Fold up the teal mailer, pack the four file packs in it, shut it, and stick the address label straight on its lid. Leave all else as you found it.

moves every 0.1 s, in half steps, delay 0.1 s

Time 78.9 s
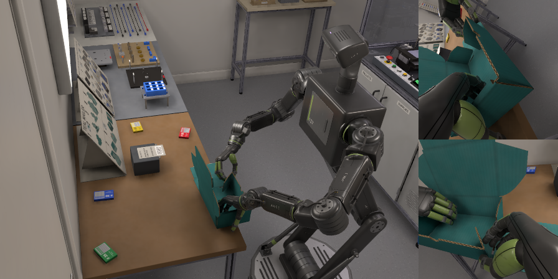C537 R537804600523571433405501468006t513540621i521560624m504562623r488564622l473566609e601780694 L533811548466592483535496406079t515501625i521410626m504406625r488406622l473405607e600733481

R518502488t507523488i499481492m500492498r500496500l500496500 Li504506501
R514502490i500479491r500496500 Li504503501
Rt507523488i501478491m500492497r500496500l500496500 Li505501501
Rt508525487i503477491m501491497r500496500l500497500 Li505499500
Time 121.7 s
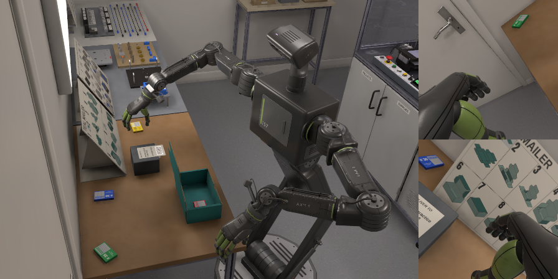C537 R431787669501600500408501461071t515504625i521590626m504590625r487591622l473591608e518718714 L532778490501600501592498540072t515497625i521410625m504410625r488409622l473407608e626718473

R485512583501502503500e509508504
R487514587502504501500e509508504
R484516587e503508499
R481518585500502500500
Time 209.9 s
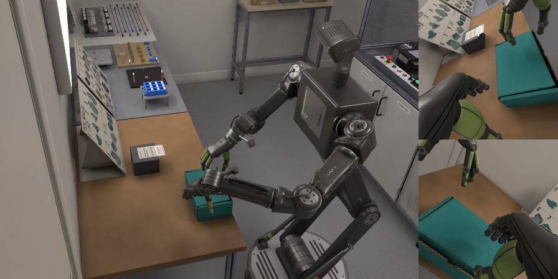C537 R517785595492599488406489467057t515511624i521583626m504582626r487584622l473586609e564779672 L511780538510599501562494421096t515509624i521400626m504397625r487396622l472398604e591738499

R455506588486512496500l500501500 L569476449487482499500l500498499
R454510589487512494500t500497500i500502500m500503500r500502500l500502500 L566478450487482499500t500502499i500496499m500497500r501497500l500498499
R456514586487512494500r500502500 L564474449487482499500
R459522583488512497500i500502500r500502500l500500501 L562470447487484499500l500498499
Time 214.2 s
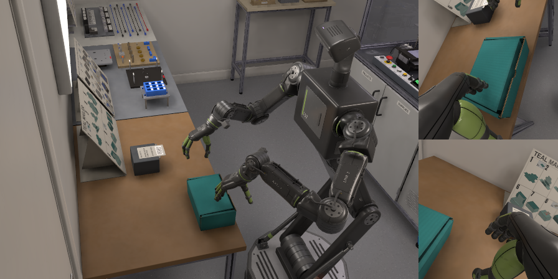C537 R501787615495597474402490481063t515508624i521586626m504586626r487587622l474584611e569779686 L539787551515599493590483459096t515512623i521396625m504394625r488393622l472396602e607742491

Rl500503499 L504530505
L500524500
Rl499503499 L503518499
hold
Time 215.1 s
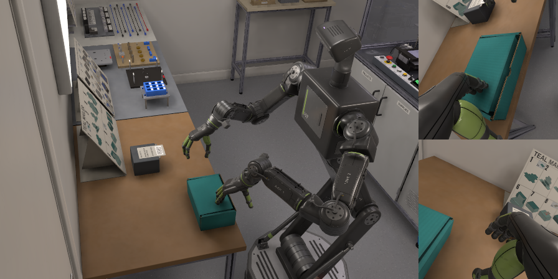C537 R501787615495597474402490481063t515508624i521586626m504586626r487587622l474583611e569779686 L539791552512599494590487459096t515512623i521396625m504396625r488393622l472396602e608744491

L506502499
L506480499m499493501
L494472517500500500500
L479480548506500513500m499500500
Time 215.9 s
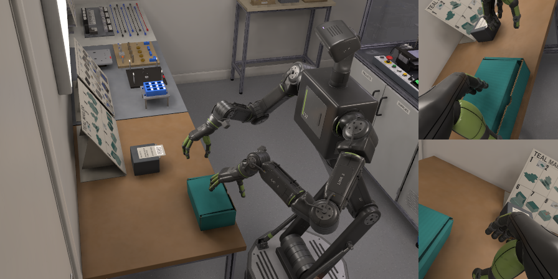C537 R501787616495597474402490481063t515508624i521586626m504586626r487587622l474583611e569779686 L530788569495600502591505458096t515512623i521396625m504394625r488393622l472396602e602751498

L470510554511500526500
L470516540513500528500e506534520
Re497496505 L472516525510500521500
L471512508505500510500
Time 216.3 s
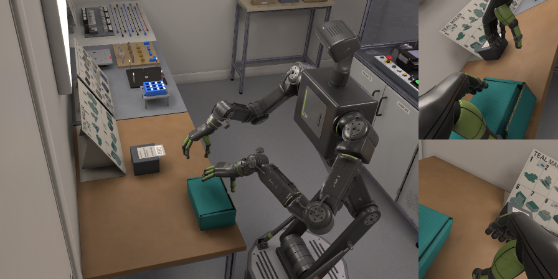C537 R501787616495597474402490481063t515508624i521586626m504586626r487587622l474583611e569778687 L522791578477597510588525460096t515512623i521396625m504394625r488393622l472396602e602758503

L472504499
L477500495
L484494495
L489488495
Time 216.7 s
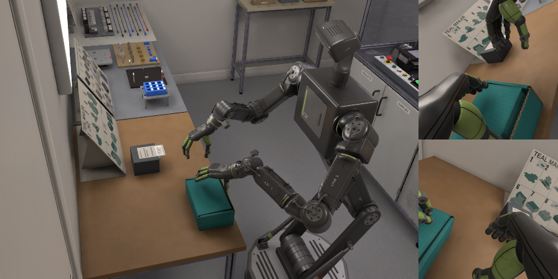C537 R501787616495597474402490481063t515508624i521586626m504586626r487587622l474583611e569778687 L517792578476596511588526460096t515513623i521396625m504394625r488393622l472396602e600758505

R504514505 L489482495
R505544510 L491478496
R501560524 L503478499
R493554541 L525480502
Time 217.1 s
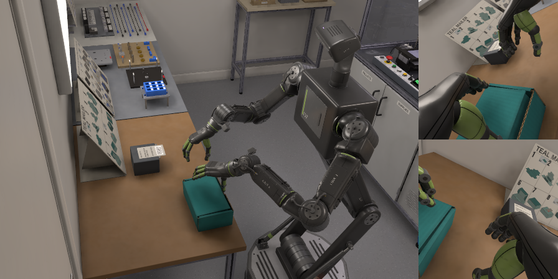C537 R501796618495597475402490481063t515508624i521586626m504586626r487587622l474583611e574780690 L515788577476596511588526460096t515513623i521396625m504394625r488393622l472396602e598756504

R486546551 L539478494498500496500
R486538555 L545476479494500491500
R490526546 L545474467494500487500
R496512521 L545474463494500484500
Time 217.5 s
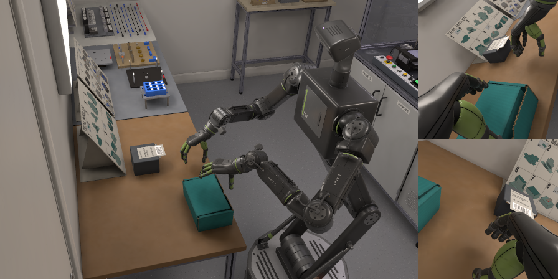C537 R498804629496597474402490480063t515508624i521586626m504586626r487587622l474583611e578778698 L524783573481598508589520459096t515513623i521396625m504394625r488393622l472396602e601752499

L536480471496500488500
L519490486
L506496499498502499500
R502496501
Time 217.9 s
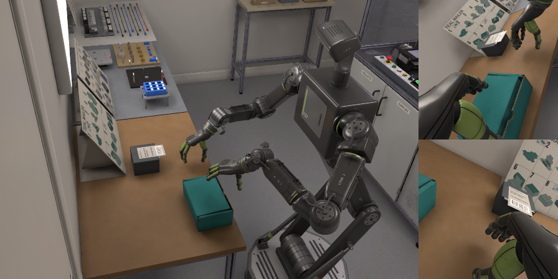C537 R498805630495597474402490481063t515508624i521586626m504586626r487587622l474583611e579778698 L529781569486599506590515458096t515513623i521396625m504394625r488393622l472396602e603749496

L500500500
hold
hold
hold
R504498498 L504498498
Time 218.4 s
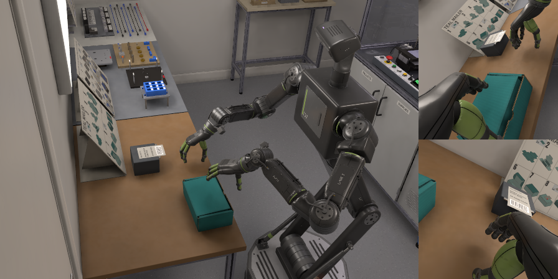C537 R498805630495597474402490481063t515508624i521586626m504586626r487587622l474583611e579778698 L529781569487599506590514458096t515513623i521396625m504394625r488393622l472396602e603749496

hold
hold
hold
R503472469500498496500 L477510521505496508500
R505446437502498489500 L452524541507494514500
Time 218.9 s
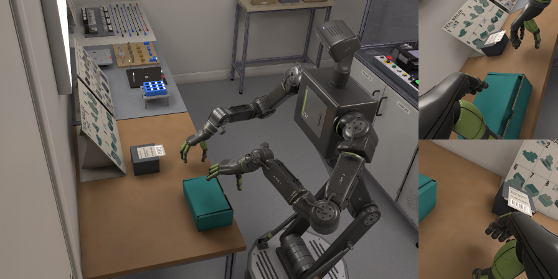C537 R498804629496597475402491481063t515508624i521586626m504586626r487587622l474583611e577778696 L528781570486599506590515459096t515513623i521396625m504394625r488393622l472396602e602751497

R508436424503498488500 L445538541506496516500
R512440419503498488500 L452542531504496512500
R517454418503498492500 L473524516503498507500
R521470416500498496500 L494506506
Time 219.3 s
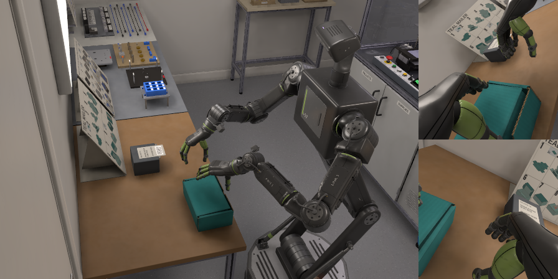C537 R500792612505597476402500479063t515508624i521586626m504586626r487587622l474583611e565777681 L517789578477597510589525463096t515513623i521396625m504394625r488393622l472396602e598758505

R522496414
R519518419
R511530450 L500508500
R504528483500500500500 L500516500
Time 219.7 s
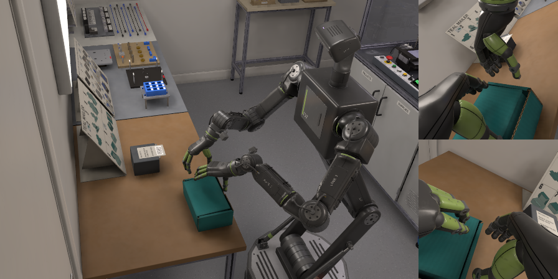C537 R504793594506597477402501478063t515508624i521586626m504586626r487587622l474583611e564779669 L516790578476597510589526463096t515513623i521396625m504394625r488393622l472396602e599758506

R502516501 L501512503
Le498498499
R503512502
hold
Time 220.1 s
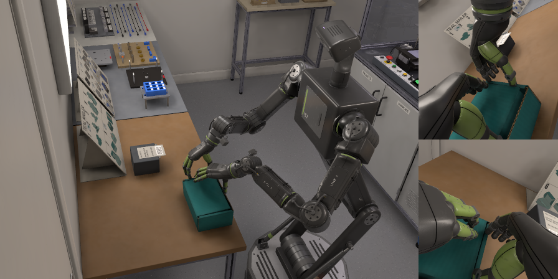C537 R504794593507597476402501478064t515507624i522586626m504586626r487587622l474583611e564779668 L516792578476597510589526463096t515513623i521396625m504394625r488393622l472396602e599759506

R503512502
hold
Ri499500500
Rt500502501i499500499 L499498502
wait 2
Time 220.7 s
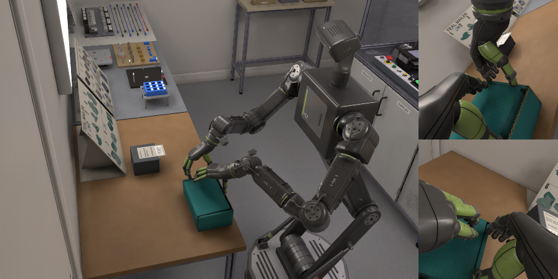C537 R504794593507597476402502478064t515507625i521586625m504586626r487587622l474583611e563779668 L516792578476597510589526463096t515513623i521396625m504394625r488393622l472396602e599759506

hold
L497498493
Ri501500501 L491496487
Rt499502500 L489492488
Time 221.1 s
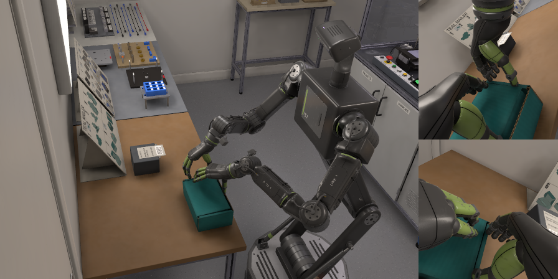C537 R504794593507597476402502478064t515507625i521586625m504586626r487587622l474583611e563779668 L515792577476597510589526463096t517513623i521396625m504394625r488393622l472396602e599758505

L490490493
Rt499501500l498506498 L492484495
Rt499505500i500497500m500499500 L495480497t496498500
Rt499509500i500494500m500498500 L495478497t496497501
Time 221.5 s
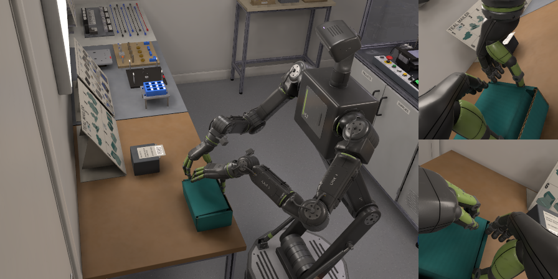C537 R504794593507597476402502478064t516507625i521586626m504586626r487587622l474584610e563779668 L513789576476597510589526463096t517515622i521396625m504394625r488393622l472396602e597756505

Rt499510500 L498478496t496496501
Rt500509500i500496500 L513480501t497497501
R503510507t499507500i500498500 L530482505t500499500
R495496530t499505500i500499500m500501500 L541480488499500494500t501501500
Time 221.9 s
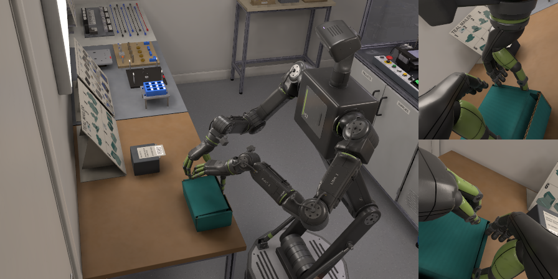C537 R504794593507597476402502478061t516508625i521584626m504584626r487587622l473585610e564779668 L516785576476597510589526463096t513511623i521396625m504394625r488393622l472396602e598755503

R488480556t499503500 L545474467496500488500
R481480571t500496500i500503500m500502500l500501500e496488557 L547470461493500486500t501501500
R480496580499500502500 L546472465493500486500
R479512584500498504500l500502499 L529484481497500491500e507474481
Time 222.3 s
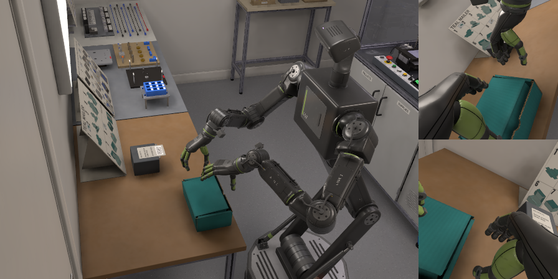C537 R500792608506597477402501478061t515509625i521585626m504586626r487587622l473585610e564777680 L526780568485599506591516462096t515512623i521396625m504394625r488393622l472396602e602749496

R480522582497498508500l499504499
R475532579496500509500
R469538573498500511500 L500498500
R471538574498498511500
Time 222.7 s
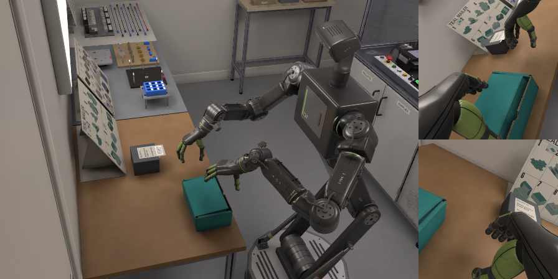C537 R493799625500597475403495477063t515508625i521586626m504586626r487587622l472589609e570776693 L527779567487599506591515462096t515512623i521396625m504394625r488393622l472396602e602747495

R477534573499498509500
R488520545
R497504515
R502498501499500502500
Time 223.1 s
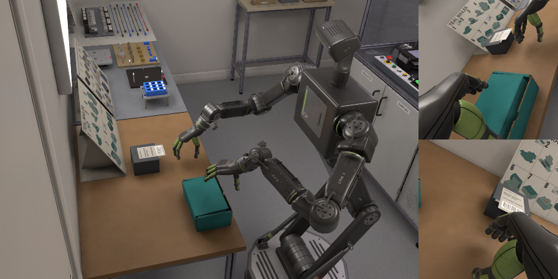C537 R490804635497597474403491476063t515508625i521586626m504586626r487587622l472589609e574775700 L527779567487599505591514462096t515512623i521396625m504394625r488393622l472396602e602747495

hold
hold
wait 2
R529504433500502500500 L514494459495500490500
R555508367500504500500 L528492420490502479500
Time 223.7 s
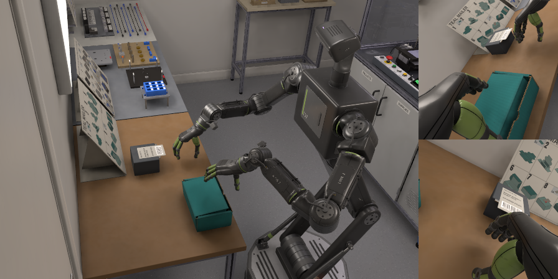C537 R490804634496597474403490477063t515508625i521586626m504586626r487587622l472589609e575777696 L527779566488599505591513462096t515512623i521396625m504394625r488393622l472396602e604745494

R563504340 L534490403490502475500
R556500343 L534490403490500475500
R549498343 L535490409490500475500
R539494354e474502397 L533494419489502476500
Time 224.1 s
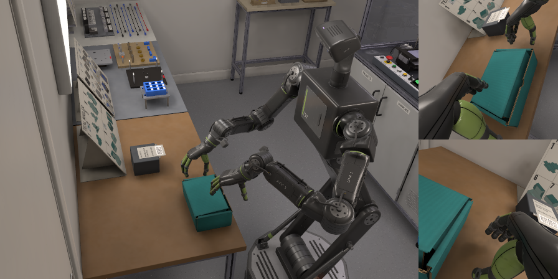C537 R503806599496596474403490478063t515508625i521586626m504586626r487587622l472589609e575785671 L535778545507600497592493461096t515512623i521396625m504394625r488393622l472396602e612737486

R524494411e470490447 L521496452493502486500
R506494480 L509496487
R493482536
R486466570
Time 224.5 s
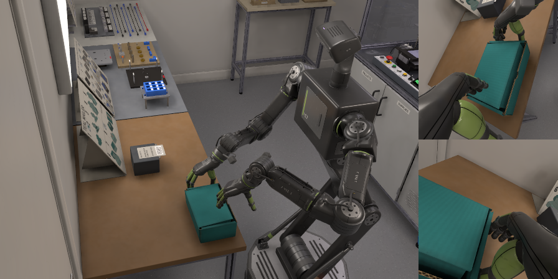C537 R507805584496597474403490478063t515508625i521586626m504586626r487587622l472589609e571784667 L539777535515599493590483460096t515512623i521396625m504394625r488393622l472396602e614734485

R483440582
R482424576
R488448547
R496482517
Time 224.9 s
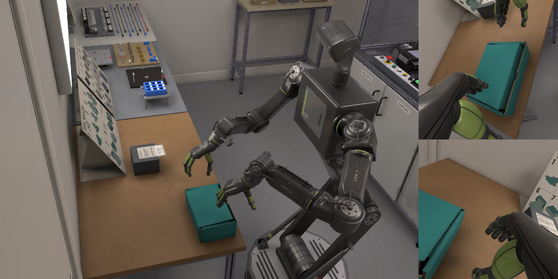C537 R502792600496596474403490478063t515508625i521586626m504586626r487587622l472589609e567780676 L539777536515599493590483461096t515512623i521396625m504394625r488393622l472396602e614734485

hold
hold
hold
hold
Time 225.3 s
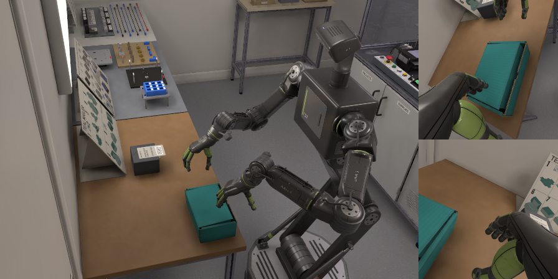C537 R502791601496597474403490478063t515508625i521586626m504586626r487587622l472589609e567780676 L539777536515599493590483461096t515512623i521396625m504394625r488393622l472396602e614735485

R501498503
R500498504 L502498504
hold
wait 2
L497530508
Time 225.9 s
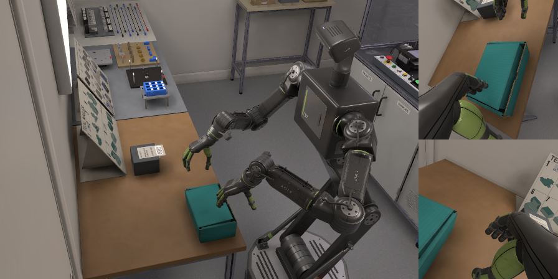C537 R502791601496596474403490478063t515508625i521586626m504586626r487587622l472589609e567780677 L539777536515599493590483461096t515512623i521396625m504394625r488393622l472396602e614735485

L495558516500498500500
L497558512
L498538503
L502530504
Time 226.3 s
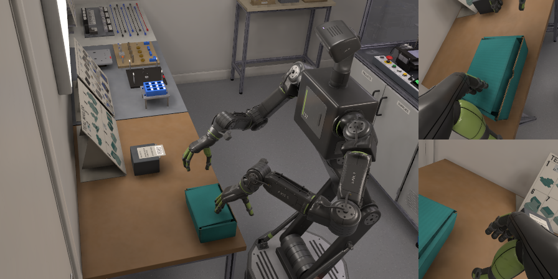C537 R502792601496597474403490478063t515508625i521586626m504586626r487587622l472589609e567780677 L538789538516599493591483461096t515512623i521396625m504394625r488393622l472396602e613740487

L504528505
L508520505
L511510505m501500501
L513506506m502500501
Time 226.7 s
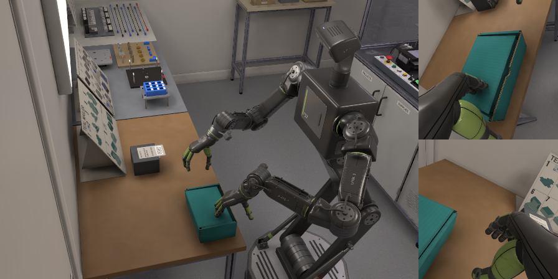C537 R502791601496597474403490478063t515508625i521586626m504586626r487587622l472589609e567780677 L538792538514599493591484462096t515512623i521396625m502393624r488393622l472396602e615741487

L515506507
hold
Lm503503502
L505504503m504504502
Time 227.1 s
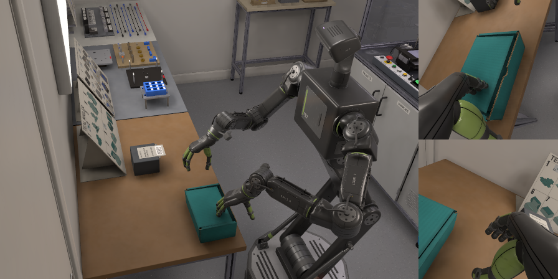C537 R502791601496597474403490478063t515508625i521586626m504586626r487587622l472589609e567780677 L539792539513599494591485462096t515512623i521396625m503392625r488393622l472396602e616741487

hold
R500494504501500503500r500499500l500498500 L507506504m503504501
R493482522497502515500t500505500i500498500m500498500 L511508505m503504501
R486468541495506526500t500502500r500498500l500498500 L516508505m503504501
R482466546494506532500t500504500i500498500 L519508507m503505501
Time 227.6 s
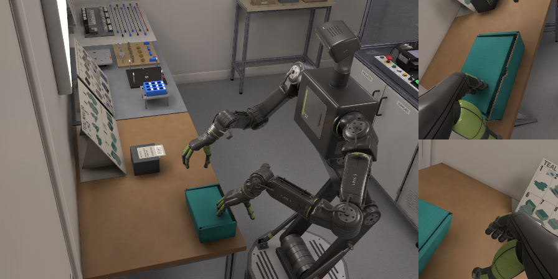C537 R500788605486595473404480480059t515510625i521585626m504585626r487586622l472587609e569780681 L540793539513599494591486462096t515512623i521396625m504392625r488393622l472396602e616741486

R479470544494506534500t500501500i500497500m500498500r500497500l500498500 L519506507
R482476543494506534500t500504500 L514500504m502506502
R486482541494506532500t500501500i500497500m500497500r500497500l500497500e538502541 L506488499
R487490542494506532500t500504500 L493466486500504496500m500505501
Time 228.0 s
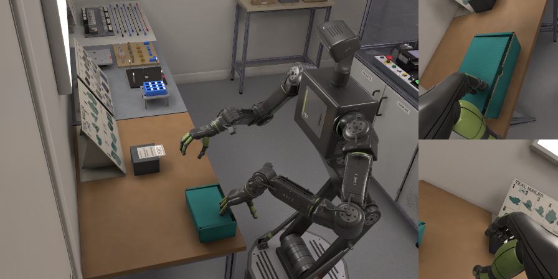C537 R495782614461587470411456486054t516513625i521582626m504583626r487583622l473585609e577781690 L542792540514599493591484461096t515512623i521396625m506396626r488393622l472396602e617741486

R489496543494506534500t499501500i500497500m500497500r500497500l500497500 L481446471499508497500m499500500
R492502542494506534500t500505499 L472456448498514499500m498497499
R491504540495506533500t500501500i500497500m500497500r500497500l500498500 L467474429500518500500m498496499
R489508538495506533500t500505499i500497499 L466482421500520500500
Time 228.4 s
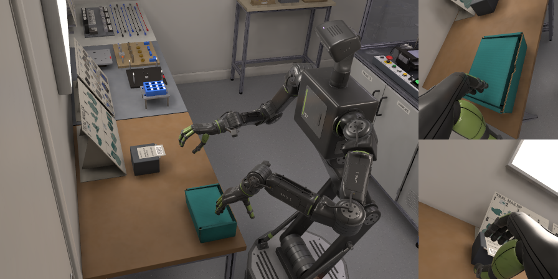C537 R491782624439573469425434491048t515517624i521579626m504580626r487580622l473581609e590784694 L536784529515599492586483453096t515512623i521396625m505395626r488393622l472396602e616736485

R486512541494506534500t499500500i500498500m500497500r500497500l500498500 L467480419500520500500
R479516544494506534500t500505500i500497500r500498500 L468476424500520500500e486484500
R472522546494506532500t500499500i500501500m500499499l500498500 L470478433499518502500e482486502
R462534552494506532500i500499500m500499500 L483486460499512502500e486492503
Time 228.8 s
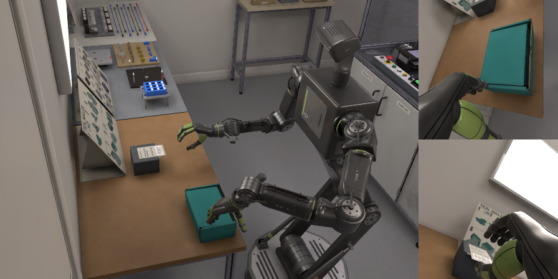C537 R485785633422554469444417497042t515519624i521576625m504577625r488577622l473580609e603790683 L529780512513599490579483440096t515512623i521396625m504394625r488393622l472396602e613733485

R457542551493504529500
R476532530496502517500
hold
hold
